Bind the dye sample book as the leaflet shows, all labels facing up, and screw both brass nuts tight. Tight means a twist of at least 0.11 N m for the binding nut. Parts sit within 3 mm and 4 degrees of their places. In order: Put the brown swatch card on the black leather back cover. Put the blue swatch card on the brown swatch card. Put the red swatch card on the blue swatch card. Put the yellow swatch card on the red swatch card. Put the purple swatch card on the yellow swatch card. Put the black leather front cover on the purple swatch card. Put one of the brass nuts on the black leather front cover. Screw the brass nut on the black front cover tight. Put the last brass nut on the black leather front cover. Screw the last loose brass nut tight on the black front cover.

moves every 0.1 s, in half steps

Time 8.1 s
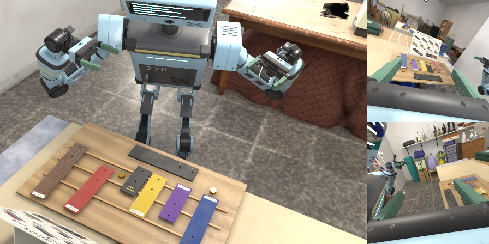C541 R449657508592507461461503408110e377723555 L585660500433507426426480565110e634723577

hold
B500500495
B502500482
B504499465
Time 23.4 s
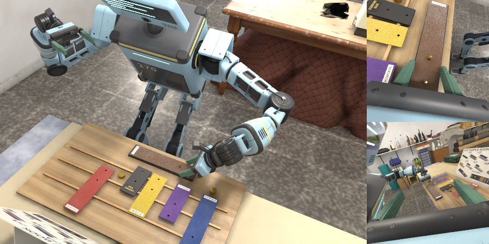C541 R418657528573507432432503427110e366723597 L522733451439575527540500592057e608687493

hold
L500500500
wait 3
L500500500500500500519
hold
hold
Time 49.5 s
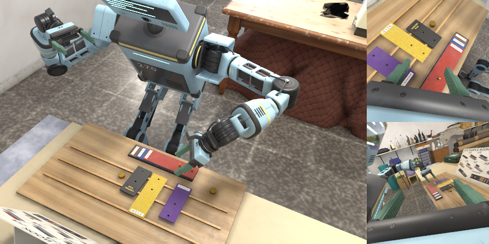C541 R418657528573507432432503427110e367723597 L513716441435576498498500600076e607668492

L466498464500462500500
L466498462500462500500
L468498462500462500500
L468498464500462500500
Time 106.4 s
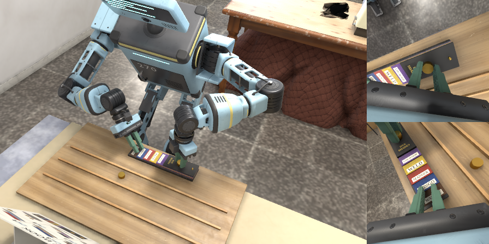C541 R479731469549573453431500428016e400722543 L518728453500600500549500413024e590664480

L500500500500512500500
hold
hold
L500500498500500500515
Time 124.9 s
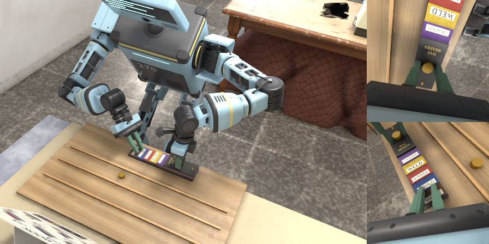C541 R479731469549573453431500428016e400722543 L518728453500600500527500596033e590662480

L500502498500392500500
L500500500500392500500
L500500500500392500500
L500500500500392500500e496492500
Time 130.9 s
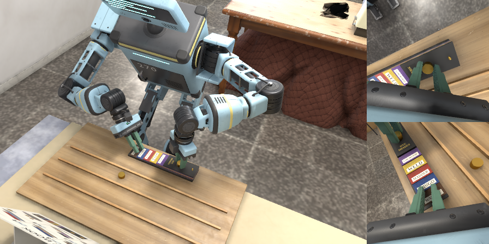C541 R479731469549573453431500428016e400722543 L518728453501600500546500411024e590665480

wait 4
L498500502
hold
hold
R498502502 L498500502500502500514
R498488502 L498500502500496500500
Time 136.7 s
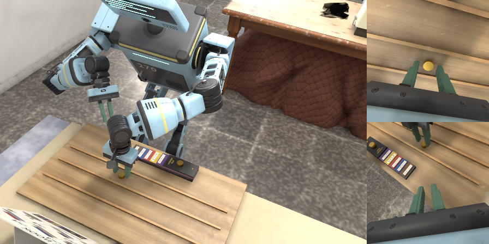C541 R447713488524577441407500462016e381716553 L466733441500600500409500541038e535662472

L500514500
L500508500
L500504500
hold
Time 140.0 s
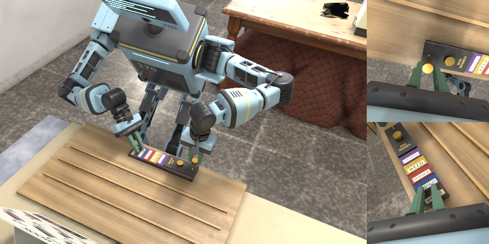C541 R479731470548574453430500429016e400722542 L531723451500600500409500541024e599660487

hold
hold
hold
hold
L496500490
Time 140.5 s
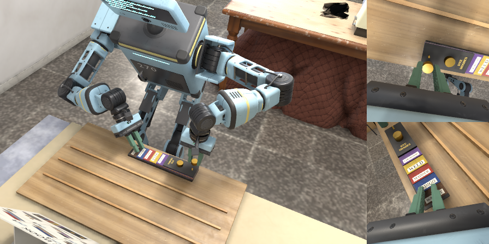C541 R479731470549574453430500429016e400722543 L531723451500600500409500541024e599661486

L494502482
L494506482
L494510486
L496512492
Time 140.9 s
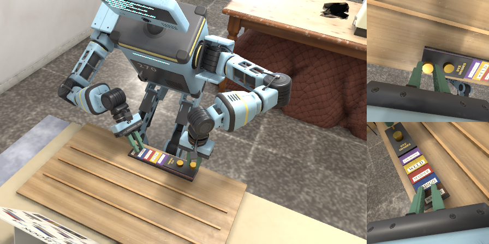C541 R479731470549574453430500429016e400722543 L529724448500600500409500541024e597661485

L500510496
L500508498
L500506500
L500506500
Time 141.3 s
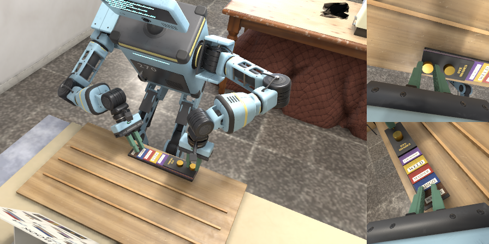C541 R479731470548574453430500429016e400722543 L529726448500600500409500541024e596661485

L500506500
L500508500
L500508500
hold
L500504498
hold
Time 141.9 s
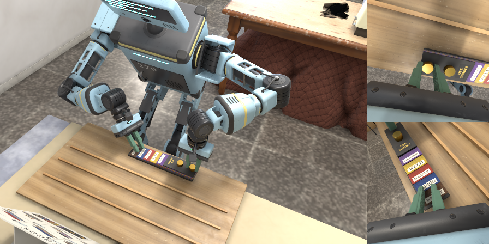C541 R479731470548574453430500429016e400722543 L529727448500600500409500541024e596662484

hold
L500504498500542500500
L500504498500582500500e504500502
L500504498498600500500
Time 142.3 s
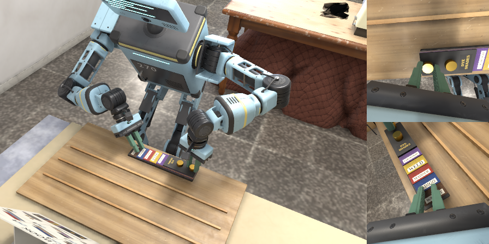C541 R479731470548574453430500429016e400722543 L529727448500600500431500572024e596662484

L500504498498602500500
L502504498500602500500e500502500
L502504498500602500500
L502504498498602500500
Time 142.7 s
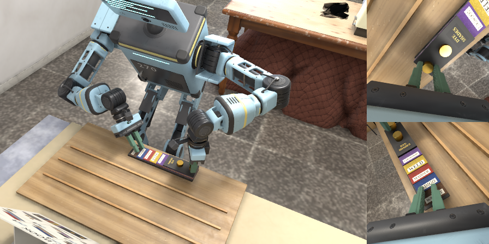C541 R479731470548574453430500429016e400722543 L529727448500600500499500600024e597663484

L502504498498602500500
L500504498498602500500e500502500
L500504498498602500500
L500504498498602500500
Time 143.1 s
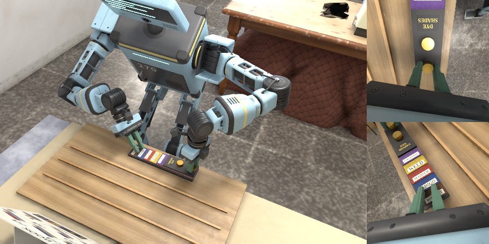C541 R479731470548574453430500429016e400722543 L529727448500600500567500574024e597663484

L502504498498602500500e500502500
L502504498498602500500
L500504498500602500500
L500504498500602500500e504502502
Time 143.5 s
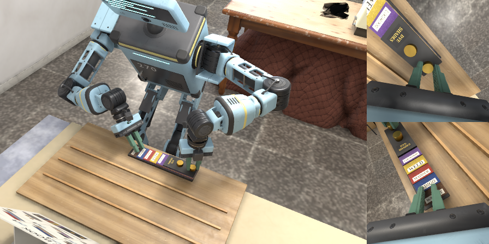C541 R479731470548574453430500429016e400722543 L529727448500600500600499508024e597664484

L500504498500602500500
L500504498500602500500
L500502498500600500500
L500502498498588500500e502498502
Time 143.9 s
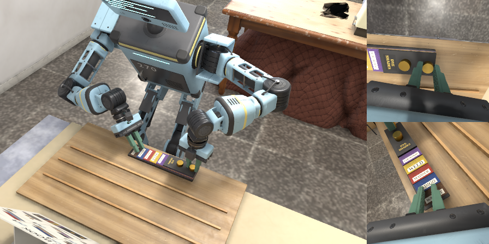C541 R479731470548574453430500429016e400722543 L529727448500600500579500439024e597665484

L500502498498570500500
L500502498500548500500
L500502498500528500500
L500500498500512500500
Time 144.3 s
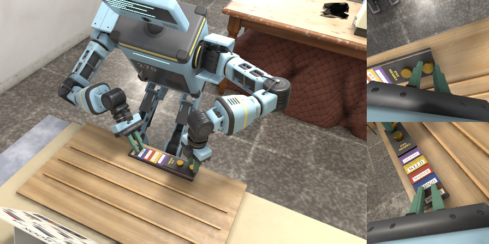C541 R479731470548574453430500429016e400722543 L529727448500600500557500418024e597665484

L500500498500504500500
hold
hold
L500502498500500500515
L500502498500500500509
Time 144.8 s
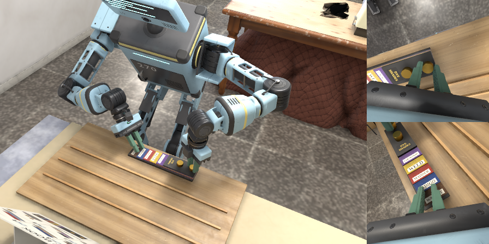C541 R479731470548574453430500429016e400722543 L529727448500600500556500417024e597665484

hold
L500500500
L500500500500476500500
L500500500500434500500
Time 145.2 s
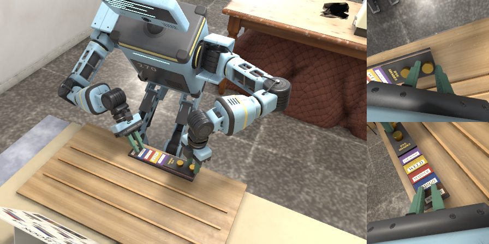C541 R479731470548574453430500429016e400722543 L530727448500600500558500418033e597665484

L500500500500404500500e498496500
L500500500500392500500
L500500500502392502500e498496500
L500502500502392502500
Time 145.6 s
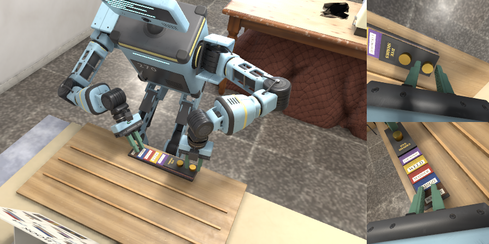C541 R479731470548574453430500429016e400722543 L530727448500600500599500484033e597664484

L500500500500392500500
L500502500500394500500e498494500
L500500498500394500500
L500500498502392500500
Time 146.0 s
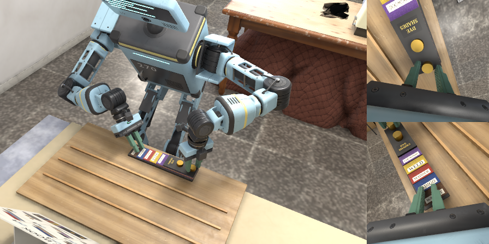C541 R479731470548574453430500428016e400722543 L530727448500600499581500559033e597664485

L500502500502392500500e498494500
L500502500500392500500
L500500500500392500500
L500500500500394502500
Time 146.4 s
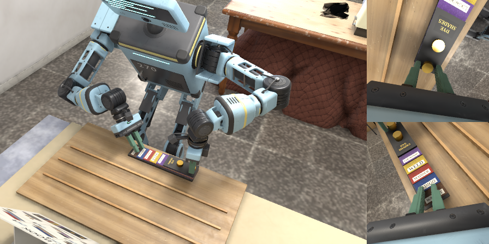C541 R479731470548574453430500428016e400722543 L530727448501600500513500599033e597663484

L500500498500392502500e500492502
L500500498502392500500
L498500500502392500500
L500502500500394500500
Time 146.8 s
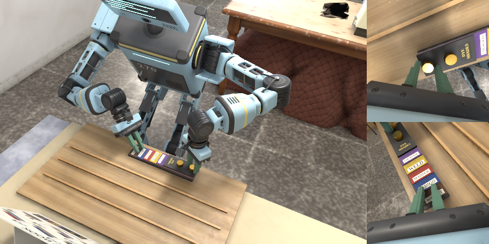C541 R479731470548574453430500428016e400722542 L529727448500600500438500579033e597662485

L500502500500394500500e502494502
L500500498502392500500
L500500498502392500500
L500502500500394500500e502496502
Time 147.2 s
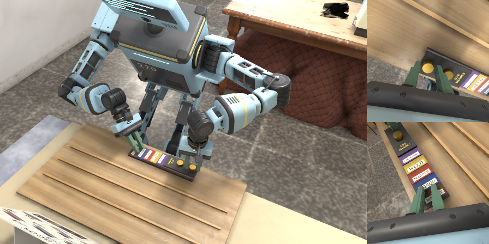C541 R479731470548574453430500428016e400722543 L530727448500600500402500521033e597662485

L500500500500394500500
L500500500500392500500
L500502498502392500500e498494500
L500502498502392500500
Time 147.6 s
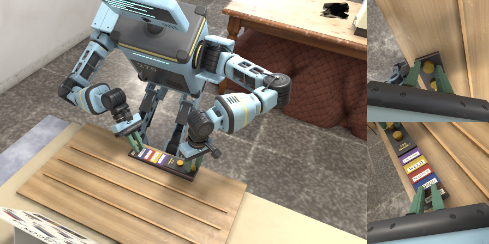C541 R479731470548574453430500428016e400722543 L530727448500600500422500437033e597661485

L498500498500392500500
L500500500500392500500e498494500
L500500500500402500500
L500500500502418500500
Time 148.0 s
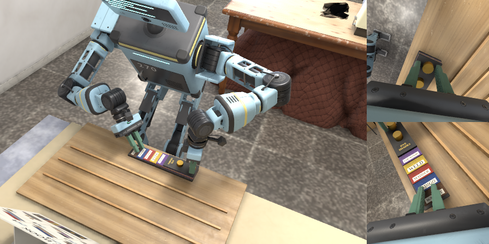C541 R479731470548574453430500428016e400722543 L530727448500600499480500402033e596660485

L500502500502440500500
L500500498500462500500
L500500500500480500500
hold
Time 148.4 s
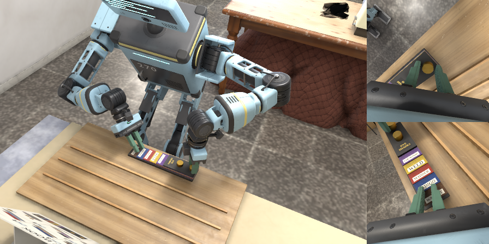C541 R479731470548574453430500428016e400722543 L530727448500600500521500402033e596660485

hold
L500502498500502500467
Le496490500
hold
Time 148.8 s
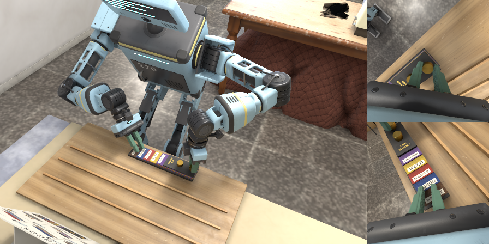C541 R479731470548574453430500428016e400722543 L530727448500600500521500402024e596659485

hold
L498500500500506500500
L498500500500544500500
L498500500500584500500
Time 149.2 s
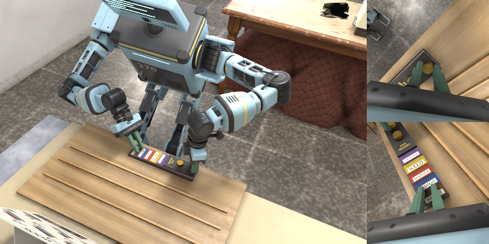C541 R479731470548574453430500428016e400722543 L530727448500600500508500400023e596659485

L498500500500604500500
L498500500500608500500e502504500
L498500500500610500500
L498500500498608500500
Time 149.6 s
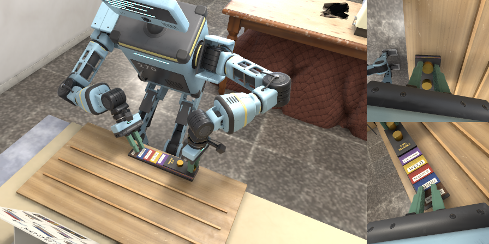C541 R479731470548574453430500428016e400722543 L530727448500600500435500424023e596660485

L500500502498608500500e500502500
L500502500500608500500
L498502500500610500500
L500500500498608500500e504504502
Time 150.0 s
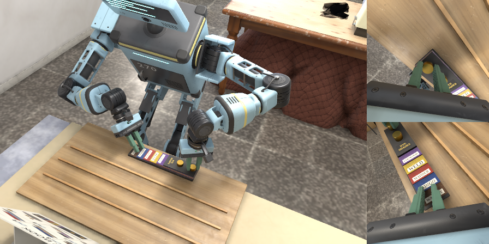C541 R479731470548574453430500428016e400722543 L530727448500600500400500493023e596661485

L500500500498608500500
L500502500500608500500
L500500500500608500500e500500500
L500500498500608500500
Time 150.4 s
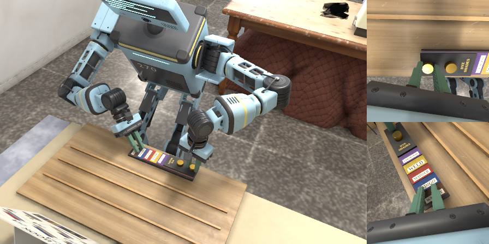C541 R479731470548574453430500428016e400722543 L529727448500600500426500567023e597662485

L500500498500608500500
L500500498498608500500
L502500498498606500500e502498502
L502500498498606500500
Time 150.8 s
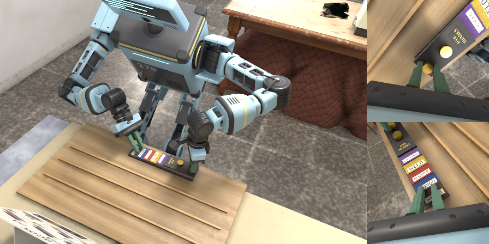C541 R479731470548574453430500428016e400722543 L529727448500600500486500599023e597663485

L502500498498608500500
L502500498498608500500
L502500498498608500500e500502500
L500500496498608500500
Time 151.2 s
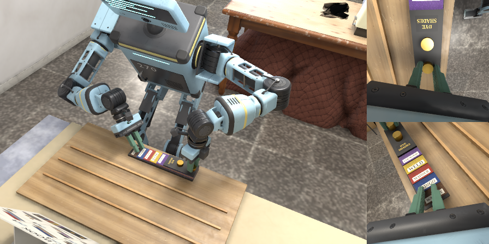C541 R479731470548574453430500428016e400722543 L529727448500600501569499573023e597664484

L500500496498606500500
L500502496498608500500e504502502
L502500498498608502500
L500500498498608502500e502498502
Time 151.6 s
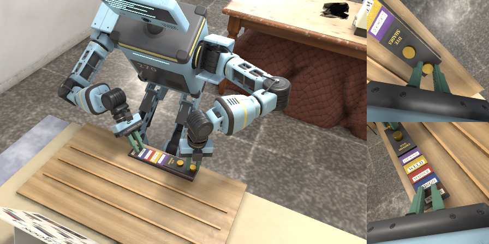C541 R479731470548574453430500429016e400722543 L530727448501600501600499502023e597665484

L500500498498608502500
L500500498498604502500
L500500498498590500500
L500500498498572500500e498496500
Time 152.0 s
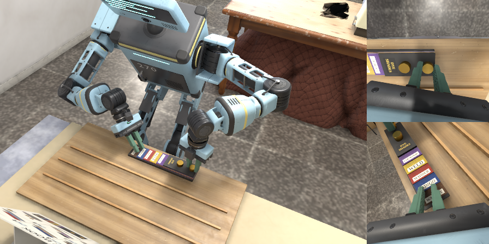C541 R479731470548574453430500429016e400722543 L530727448500600500579500439023e597665484

L500500498500548500500
L500500500500528500500
hold
L500500500500504500500
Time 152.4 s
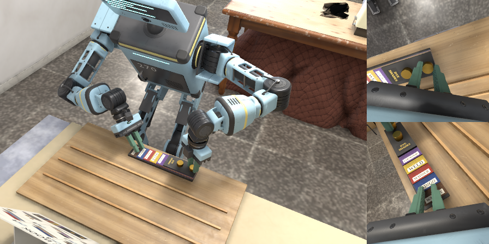C541 R479731470548574453430500429016e400722543 L530727448500600500556500417023e597665484

hold
hold
L498500500500500500515
L498500500500500500510
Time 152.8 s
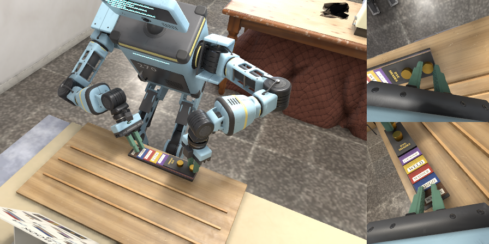C541 R479731470548574453430500429016e400722543 L530727448500600500556500417023e597665484

hold
hold
L500502498500492500500
L500502498500454500500
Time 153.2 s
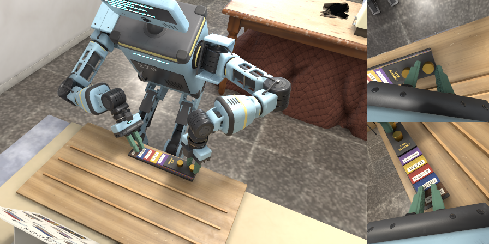C541 R479731470548574453430500429016e400722543 L529727448500600500557500418033e597665484

L500500498500416500500
L502500500500396500500e498496500
L502502500500392500500
L500500500500394500500
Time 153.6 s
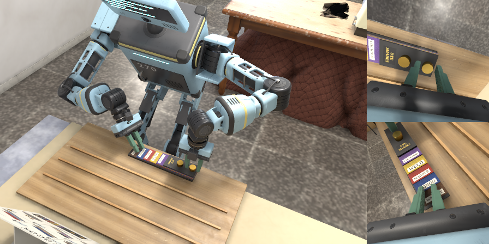C541 R479731470548574453430500429016e400722543 L530727448500600499597500474033e597664484

L500500500502392502500e498496500
L500500500502392502500
L500500498500394500500
L500502500500392500500e498496500
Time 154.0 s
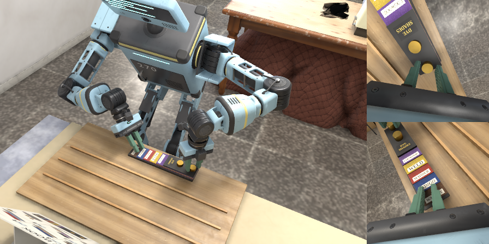C541 R479731470548574453430500429016e400722543 L530727448500600500586500551033e597664485

L500502500502392500500
L500500500502392500500
L500500498500392500500e502494502
L500500498500392500500
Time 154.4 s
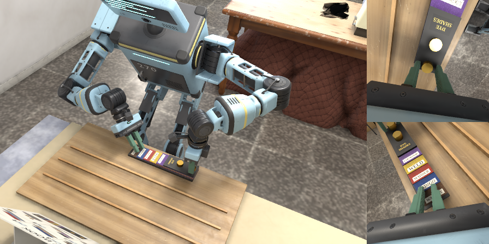C541 R479731470548574453430500428016e400722543 L530727448500600500523500597033e597663485

L498500500500394502500
L500502500500392502500e498496500
L500502500502394500500
L500500498502394500500
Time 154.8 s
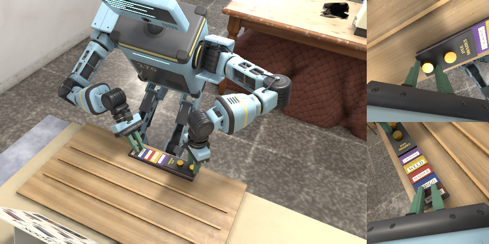C541 R479731470548574453430500428016e400722543 L530728448500600500456500590033e597662485

L500500498500392500500e498494500
L500500500500392500500
L500500500502392500500
L500502500502392500500e498494500
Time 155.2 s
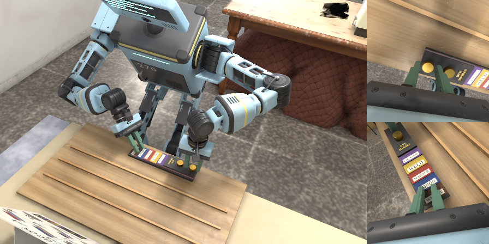C541 R479731470548574453430500428016e400722543 L530727448500600500402500521033e597662485

L500502498500392500500
L500500500500394500500
L500500500500394500500
L500500498500392500500e498494500
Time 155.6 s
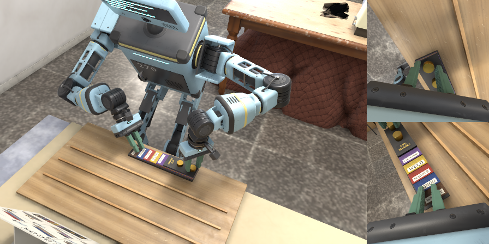C541 R479731470548574453430500428016e400722543 L530727448500600500417500445033e597661485

L500502498502392500500
L500500498502392500500
L500502500502394500500e498494500
L498500500500410500500
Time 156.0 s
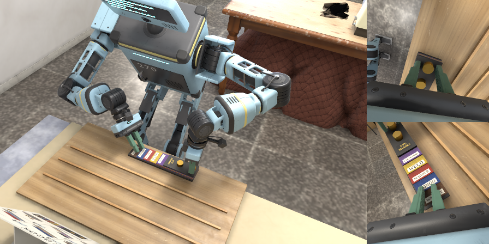C541 R479731470548574453430500428016e400722543 L530728448500600500481500402033e596660485

L498500500500428500500
L500500500500452500500
L500500500500474500500
L500500500500488500500
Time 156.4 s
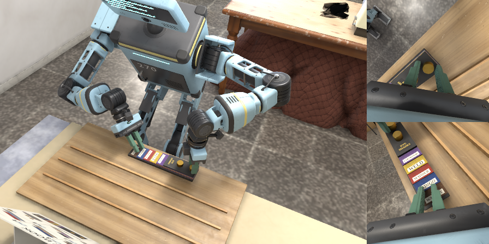C541 R479731470548574453430500428016e400722543 L530727448500600500519500402033e596660485

hold
hold
L500502498500500500467
hold
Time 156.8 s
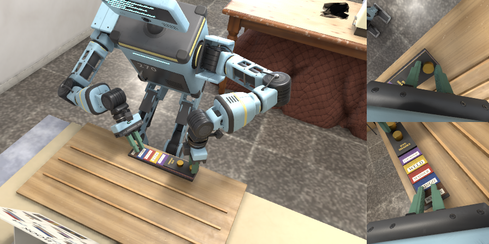C541 R479731470548574453430500428016e400722543 L530727448500600500521500402031e596660485

hold
hold
L500502500500508500500
L500502500500546500500e502496502
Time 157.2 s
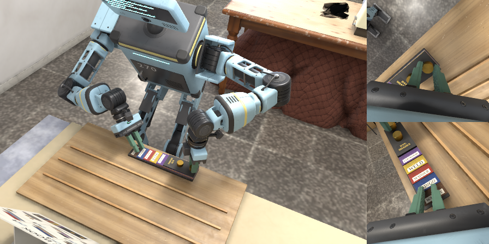C541 R479731470548574453430500428016e400722543 L530727448500600499519499402024e596660485

L500502500500584500500
L500502500500604500500
L500502500500608500500
L500502500500606500500e500500500
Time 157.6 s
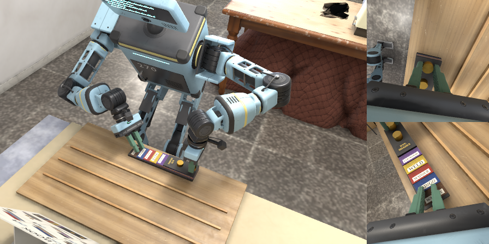C541 R479731470548574453430500428016e400722543 L530727448500600500452500412024e597661485

L500502500500608500500
L500502500498608500500
L500502500498608500500
L500502500498608500500e500502500
